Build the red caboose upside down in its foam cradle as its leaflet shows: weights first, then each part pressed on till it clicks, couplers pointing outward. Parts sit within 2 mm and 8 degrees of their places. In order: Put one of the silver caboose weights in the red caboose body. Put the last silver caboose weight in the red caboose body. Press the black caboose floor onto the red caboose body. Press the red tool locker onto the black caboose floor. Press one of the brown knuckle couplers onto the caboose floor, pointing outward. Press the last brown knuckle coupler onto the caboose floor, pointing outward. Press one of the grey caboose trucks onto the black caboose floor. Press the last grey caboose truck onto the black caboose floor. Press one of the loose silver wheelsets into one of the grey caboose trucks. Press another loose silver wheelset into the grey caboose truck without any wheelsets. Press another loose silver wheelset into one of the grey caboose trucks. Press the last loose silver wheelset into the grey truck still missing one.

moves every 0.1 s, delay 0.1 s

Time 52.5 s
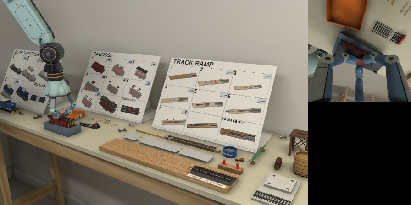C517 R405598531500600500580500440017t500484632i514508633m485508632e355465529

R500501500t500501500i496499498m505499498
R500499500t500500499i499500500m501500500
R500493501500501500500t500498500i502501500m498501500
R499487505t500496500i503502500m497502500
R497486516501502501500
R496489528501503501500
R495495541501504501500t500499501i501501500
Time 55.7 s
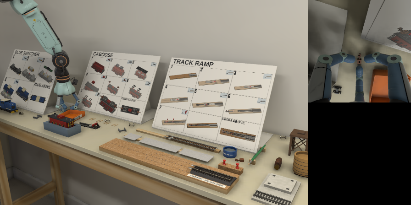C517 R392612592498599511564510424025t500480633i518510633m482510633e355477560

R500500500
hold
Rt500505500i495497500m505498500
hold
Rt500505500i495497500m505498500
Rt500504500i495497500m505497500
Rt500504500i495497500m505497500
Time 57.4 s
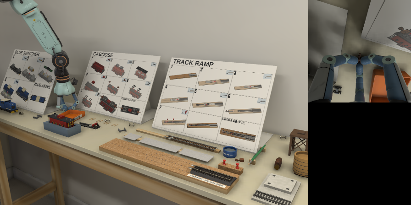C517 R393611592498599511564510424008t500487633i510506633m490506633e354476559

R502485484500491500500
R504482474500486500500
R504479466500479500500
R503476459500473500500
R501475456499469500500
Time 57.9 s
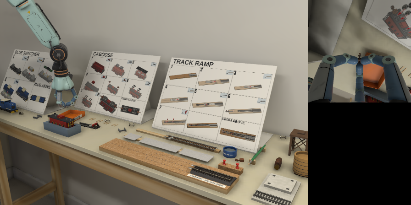C517 R394599574494599510588510454008t500487633i510506633m490506633e352468548

R500475455499466500500
R499476453499463500500
R497479453499463500500i494495495
R497485454499467501500
R497492456499470501500
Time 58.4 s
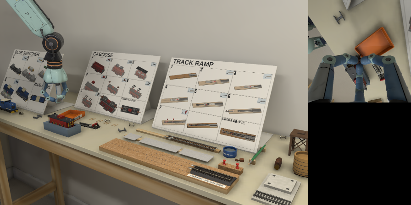C517 R394588551490599506599509512008t500487633i510506633m490505633e346460535

R498505466499477500500
R499515477499483500500
R500517488499488500500
R500514496499493500500
R500508499
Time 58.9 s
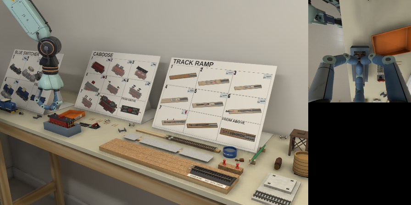C517 R393594540489599502591510541008t500487633i510506633m490505633e350462532

hold
hold
hold
R500502500
R499504500500499500500
R499505500
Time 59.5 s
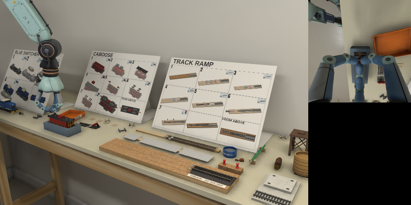C517 R393596540489599501590510542008t500487633i510506633m490505633e351462532

R500505500
R500504500
R500503500
R500503500
R500503500
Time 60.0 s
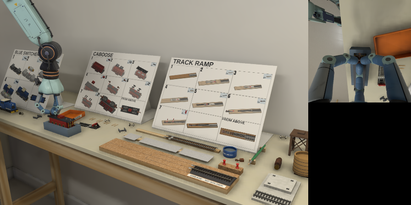C517 R393598540489599501590510542008t500487633i510505633m490505632e352463533

R500503500
R500504500
R500500500
Ri494495496m504498499
hold
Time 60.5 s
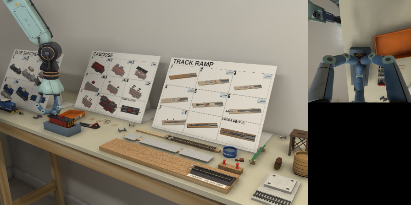C517 R393598540489599501590510542008t500487633i510505633m490505632e352463533

hold
hold
hold
hold
R499501500500500498500
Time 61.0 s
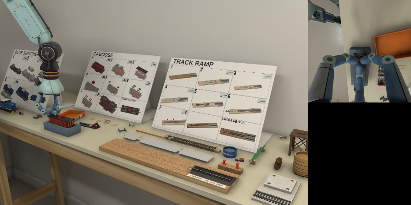C517 R393598540489599501590510542008t500487633i510505633m490505633e352463533

R499500500500500495500
R499500500499500494500
R499500500499500494500i495496496m503498498
R499500500500500496500t500504497i496496497m502499499
R500502500500500498500i496496496
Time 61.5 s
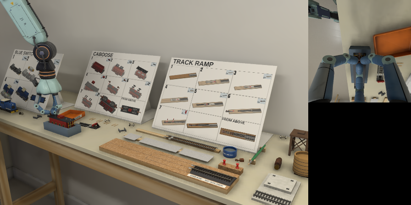C517 R393598540498600501591501542008t500487633i510505633m490505633e349461533

hold
R500503500
hold
R500500500i495495496m503498498
Rt500505497
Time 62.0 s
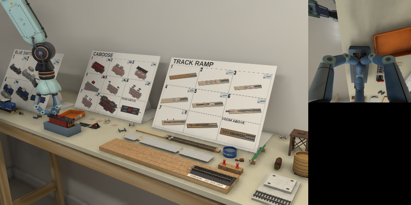C517 R393598540499600501591501542008t500487632i510505633m490506633e349461533

Rm503497498
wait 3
Rt500504497i495496496
Rt500502499i498498498m501499499
R500500500t500499500i501500500m499500500
Rt500497500i502501500m498501500
Rt500495500i504503500m496503500
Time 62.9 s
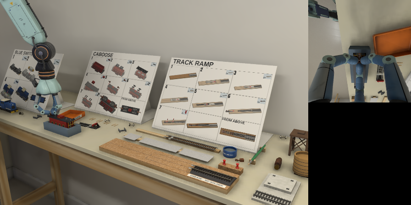C517 R393598540499600501591501542009t500486632i511506633m490506633e349461533

Rt500494500i507505500m492505500
Ri506504500
Rt500497500m493504500
Rm494503501
hold
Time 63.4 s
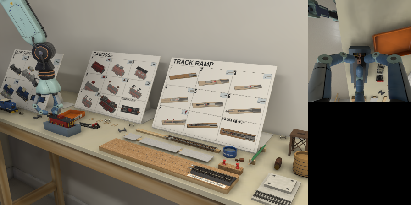C517 R393598540499600501591501542025t500480632i518510633m483510631e349461533

hold
R501497500500501500500
R503491500500502500500m497501502
R511489500500504500500m500500501
R521489501500507500500m502499500
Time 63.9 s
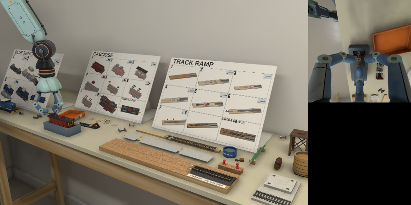C517 R395595540499600500592501539028t500479632i518510633m479512633e348460533

R532491502500511500500
R540493503500514500500m502499499
R545495503500517500500
R547496503500519499500
R548497503500520499500
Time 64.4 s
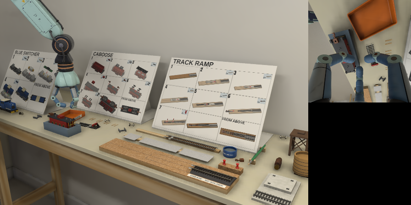C517 R417591541499600500599501512026t500479632i518510633m482511632e357467533

R548498503500520499500
R546501502500518499500
R541503502500516499500
R534506502500513499500
R527509502500510499500
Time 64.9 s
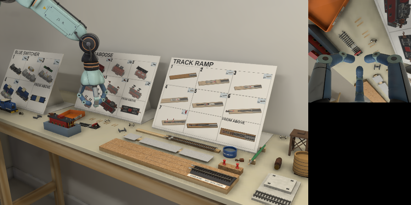C517 R440592543499600500598501479026t500479632i518510633m482511632e370480533

R518510502500506499500
R509510501500504499500
R504508500
hold
hold
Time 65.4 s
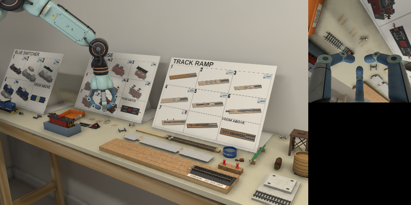C517 R446596544500600500596500472026t500479632i518510633m482511632e374486533

hold
B500499500
B500497500
B500495500
B501493500
B501491500
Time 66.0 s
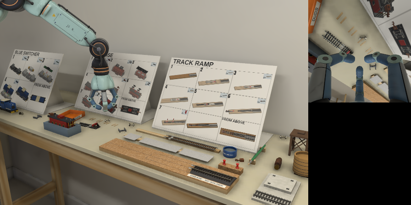C517 R447596542500600500596500472026t500479632i518510633m482511632e375486532

B501488501
B501485501
B501483500
B501482500
B501480501
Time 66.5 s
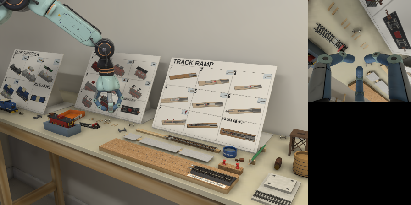C517 R455596537500600500596500472026t500479632i518510633m482511632e382486528

B501478501
B501475501
B501473500
B502472500
B502470501
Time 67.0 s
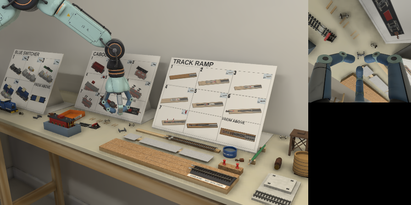C517 R465596530500600500596500473026t500479632i518510633m482511632e393486520

B502469501
B502468501
B502467501
B502465501
B502464501
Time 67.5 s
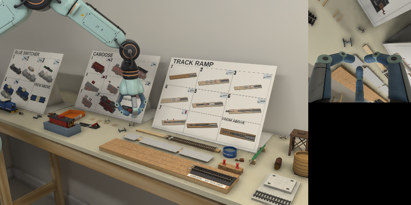C517 R479596520500600500596500473026t500479632i518510633m482511632e408486510

B502462501
B502462501
B502462501
B502461501
B502461501
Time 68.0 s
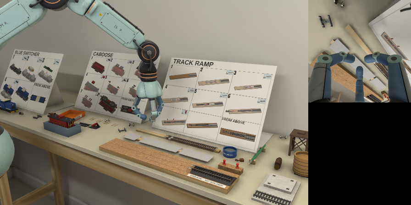C517 R496596509500600500596500473026t500479632i518510633m482511632e425486498

B503460501
B503460501
B502460501
B502460502
B502461502
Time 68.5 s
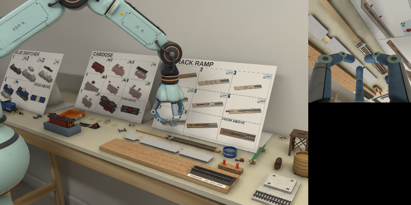C517 R515596497500600500597500474026t500479632i518510633m482511632e443486485

B502460501
B502462501
B503463501
B503463501
B502464501
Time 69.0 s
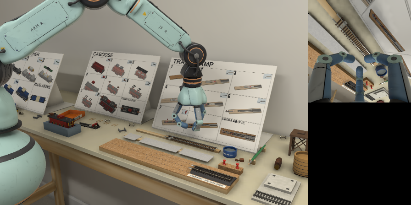C517 R532596486500600500597500474026t500479632i518510633m482511632e460486474

B502465501
B502466501
B502468501
B501469501
B501471501
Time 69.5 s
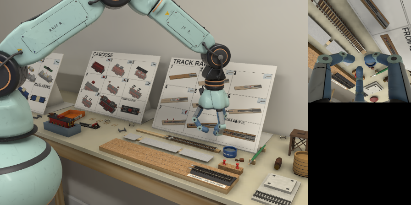C517 R547596476500600500597500475026t500479632i518510633m482511632e475486464

B502472500
B502474500
B501475501
B501477501
B501480501
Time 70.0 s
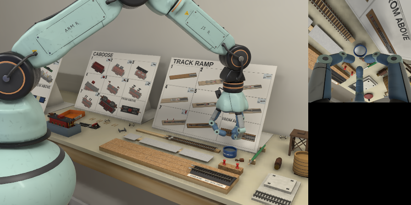C517 R559596467500600500597500475026t500479632i518510633m482511632e487486456

B501482500
B501484500
B501486500
B501489501
B501491501
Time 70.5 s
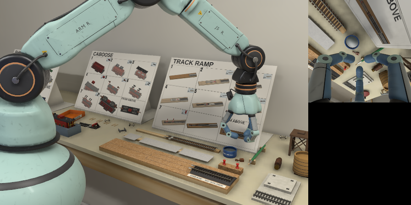C517 R565596463500600500597500475026t500479632i518510633m482511632e494486451

B500493500
B500495500
hold
hold
hold
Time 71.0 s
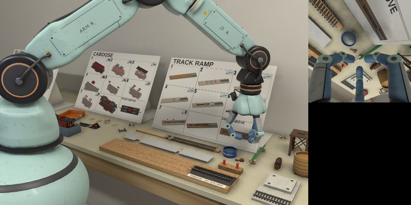C517 R567596462500600500597500475026t500479632i518510633m482511632e495486450

hold
hold
R498501498500504500500i499499499
R495504496500508500500t500503499i495497497m504498498
R494512495500513500500t500503500i498499500m503498500
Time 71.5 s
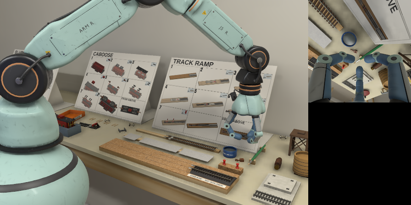C517 R566597462500600500595500469024t500480632i516509632m483510632e495485450

R494520494500517500500t500504498i495497497m505497497
R495520495500515500500t500499501i501500501m499500501
R497515497500510500500t500502499i496498498m503498498
R499507499500505500500t500500501i502501502m499501502
R499502500t500500501
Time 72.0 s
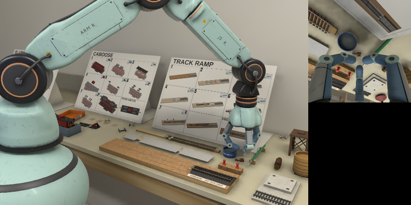C517 R564605460500600500586500449016t500483632i513508631m486508631e497488449

hold
hold
Rt500506504i493496502m507496502
Rt500508507
Rt500509505i493496501m507496501
Rt500511501i493496501m507496501
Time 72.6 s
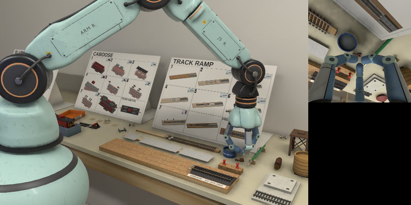C517 R564605460500600500586500449005t500490639i509505635m491505634e497488449

Rt500508500i493496501m507496501
Ri493496500m507496500
Rt500503500i494496501m506496501
Ri495497501m504497501
Rt500504499i497499502m503498502
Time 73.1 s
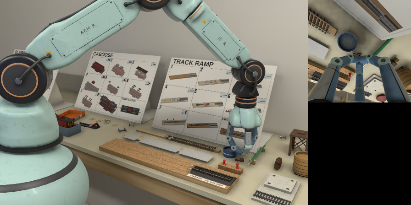C517 R564605460500600500586500449000t500492643i506503640m494503640e497488449

Rt500503499i499500503m502500503
Rt500501501i500500503m501500503
Rt500499502i501501503m499501503
R500501500t500499502i501501503m498501503
R500504500
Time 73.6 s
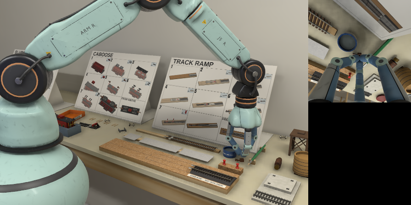C517 R564605460500600500586500449003t500491646i508505646m492505646e497488449

R500507500500501501500
R500507500
R500506500
R500503500
R500502500
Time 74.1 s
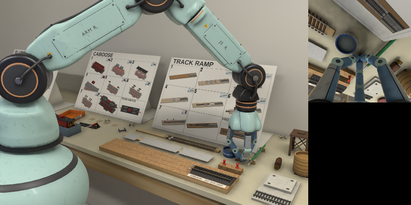C517 R564608460499600500586501448003t500491646i508505647m491505647e498490450

R499502500500497500500t500499501
R498502499500494500500i501501500
R497502499500489500500t500498501
R497502498500484500500i502501501
R496501497500480500500
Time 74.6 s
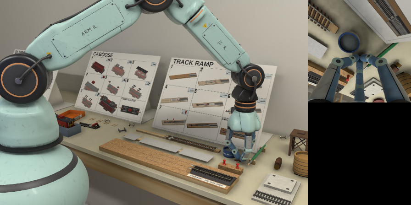C517 R563608459500600500593500463004t500490647i508505646m491505647e498489449

R495501497500477500500i503500502
R494501497500475500500t500499500i502499502
R494502497500475500500
R495502498500478500500t500501500i499499500
R495502498500482501500i499498499
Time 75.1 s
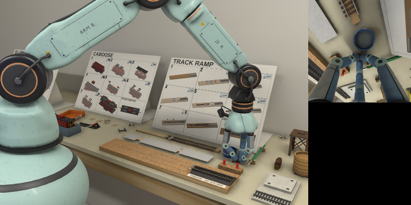C517 R560608458500600501600500505005t500489647i508505647m491505647e497487449

R496502498500487501500i500498498
R498502499500491500500t500502499
R499500500i501497499
R499499500t500502498
R500496500i501498501
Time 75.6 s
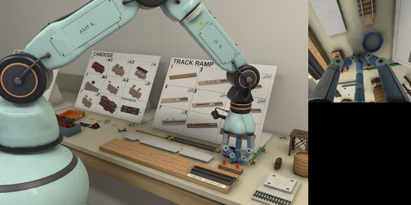C517 R559608457500600501598500519003t500491646i509503646m491505647e496487448

R500494500t500499500i500501501
R500495500t500499501
hold
Ri499501500
hold
R500500500500501500500t500489500i504503493m496502493
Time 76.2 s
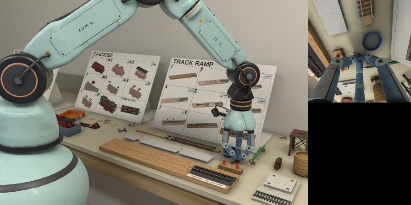C517 R559606457500600501598500519004t500490647i509505646m491505646e496486448

R500497500500506500500t500483495i509505486m492505486
R500494500500513500500t500481496i507504487m494504487
R500495501500523500500t500481500i501501490m499501490
R500499501500532500500t500488498i504502499m496502499
R501503501500534500500t500499492m496502501
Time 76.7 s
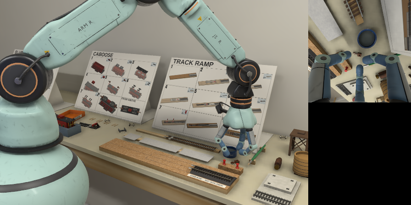C517 R559604457500600500599500485029t500465644i514508631m487508631e495485448

R500506500500528500500t500506489
R500504500500516500500t500512492
Rt500510496
R500500500t500508499
Rt500504498i495497497m505497497
